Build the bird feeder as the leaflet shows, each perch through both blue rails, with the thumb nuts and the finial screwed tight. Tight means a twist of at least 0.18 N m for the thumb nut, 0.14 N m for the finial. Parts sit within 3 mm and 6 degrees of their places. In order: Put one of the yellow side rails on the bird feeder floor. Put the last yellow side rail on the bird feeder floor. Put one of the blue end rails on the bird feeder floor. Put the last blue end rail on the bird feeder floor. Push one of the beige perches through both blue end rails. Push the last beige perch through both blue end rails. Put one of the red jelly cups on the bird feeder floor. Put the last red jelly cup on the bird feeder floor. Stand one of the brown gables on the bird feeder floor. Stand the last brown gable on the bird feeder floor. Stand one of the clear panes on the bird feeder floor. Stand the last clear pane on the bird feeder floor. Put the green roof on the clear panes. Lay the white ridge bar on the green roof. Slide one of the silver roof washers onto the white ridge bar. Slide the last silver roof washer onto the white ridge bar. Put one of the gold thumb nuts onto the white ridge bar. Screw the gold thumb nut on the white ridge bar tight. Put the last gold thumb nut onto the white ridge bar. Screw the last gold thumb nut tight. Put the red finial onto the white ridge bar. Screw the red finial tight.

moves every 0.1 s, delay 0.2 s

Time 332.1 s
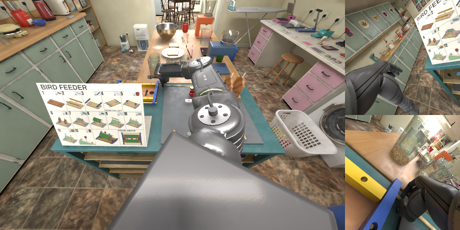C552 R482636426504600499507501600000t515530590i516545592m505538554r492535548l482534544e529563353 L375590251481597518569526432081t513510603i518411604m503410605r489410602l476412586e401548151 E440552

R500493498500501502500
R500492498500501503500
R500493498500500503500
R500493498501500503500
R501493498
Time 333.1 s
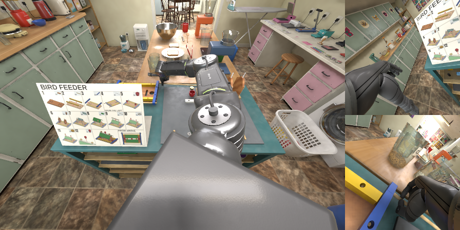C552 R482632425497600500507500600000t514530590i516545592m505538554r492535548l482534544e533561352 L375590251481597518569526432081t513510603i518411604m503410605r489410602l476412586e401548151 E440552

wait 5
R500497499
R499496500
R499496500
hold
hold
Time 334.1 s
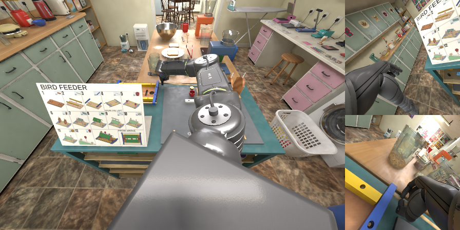C552 R482631425497600500507500600000t514530590i516545592m505538554r492535548l482534544e534561352 L375590251481597518569526432081t513510603i518411604m503410605r489410602l476412586e401548151 E440552

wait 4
R500498499t502504498r500501500
R499498499
R498498499
R498499499
R498499498
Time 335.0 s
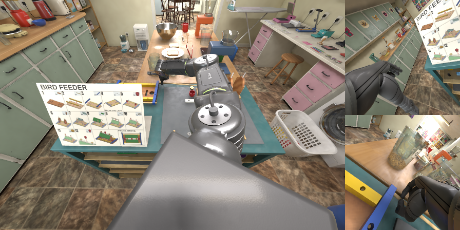C552 R481631425497600500507500600000t515530590i516545592m505538554r492536548l482534544e534561352 L375590251481597518569526432081t513510603i518411604m503410605r489410602l476412586e401548151 E440552

R498499498
R497499498
R497499499
R497499499
R497498499
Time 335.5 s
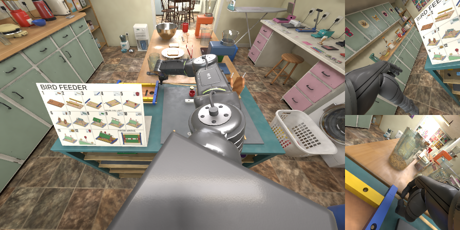C552 R480631425497600500507500600000t515530590i516545592m505538554r492536548l482534544e533561352 L375590251481597518569526432081t513510603i518411604m503410605r489410602l476412586e401548151 E440552

R497498499
R497498499
R497498499
R497498499
R497498499
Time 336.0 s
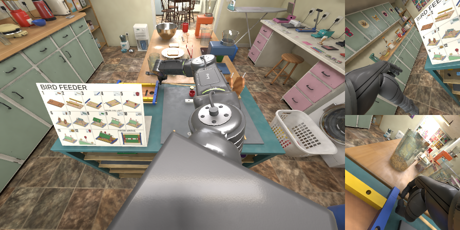C552 R478631425497600500507500600000t515530590i516545592m505538554r492536548l482534544e531561352 L375590251481597518569526432081t513510603i518411604m503410605r489410602l476412586e401548151 E440552

hold
hold
hold
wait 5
Rt500502499i500498498
Rt499500500i500499500
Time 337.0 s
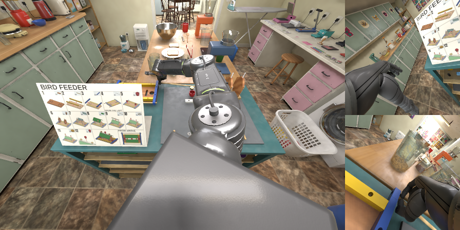C552 R477630425497600500507500600000t515530590i516545592m505538554r492536548l482534544e531562353 L375590251481597518569526432081t513510603i518411604m503410605r489410602l476412586e401548151 E440552

Rt500499500i500501500
Rt500498500i500502500
Rt501497500i500503500
Rt501497500i500504500
Rt500494501i499508500m500499504r500500501l500499502
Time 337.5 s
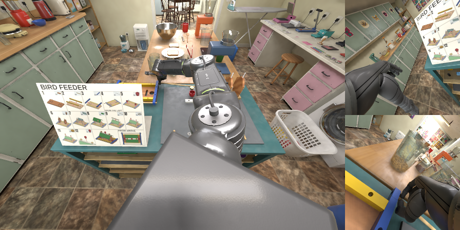C552 R477630425497600500507500600001t515528591i516547592m505538554r492536548l482534544e531562353 L375590251481597518569526432081t513510603i518411604m503410605r489410602l476412586e401548151 E440552

Rt499497500m500499506r500497503l501498503
Rm500499506r500498504l500499505
Rm500500504r500499502
Rm500500503r500500502
Rr500500502
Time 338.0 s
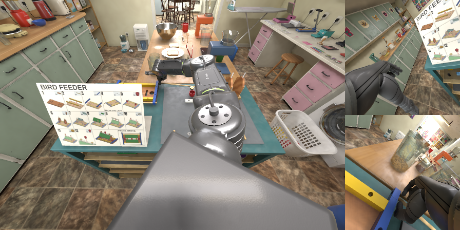C552 R477630425497600500507500600009t515524591i515555592m505536560r492534552l482533548e531562353 L375590251481597518569526432081t513510603i518411604m503410605r489410602l476412586e401548151 E440552

hold
Rr500500502
hold
hold
Rr500500501
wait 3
R501498498
R502496498
R502495498
R502495499
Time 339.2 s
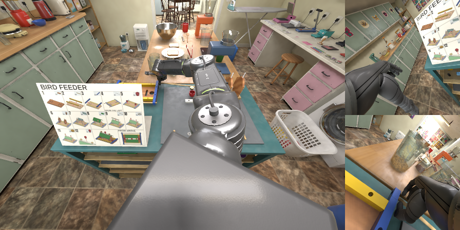C552 R477630425497600500507500600009t515524591i515555592m505536562r492534555l482533550e531562353 L375590251481597518569526432081t513510603i518411604m503410605r489410602l476412586e401548151 E440552

R503495499
R503495499
R508496499
R516499500499500501500
R522501499497500501500
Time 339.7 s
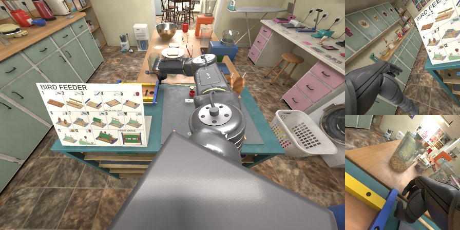C552 R478629425497600500507500600009t515524591i515555592m505536562r492534555l482533550e532561353 L375590251481597518569526432081t513510603i518411604m503410605r489410602l476412586e401548151 E440552

R525501498497500501500
R526501497497499501500
R527501497497500501500
R527501497496500501500
R526501497496500501500
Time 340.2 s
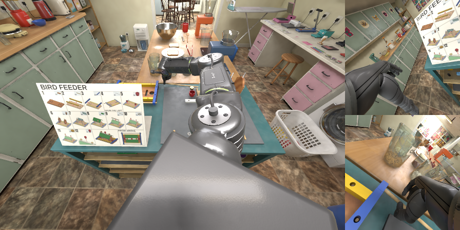C552 R487629425495600497507503600009t515524591i515555592m505536562r492534555l482533550e538559352 L375590251481597518569526432081t513510603i518411604m503410605r489410602l476412586e401548151 E440552

R528501498496500501500
R529502498497500501500
R529503497497500501500
R529503497497499501500
R524502497497499501500
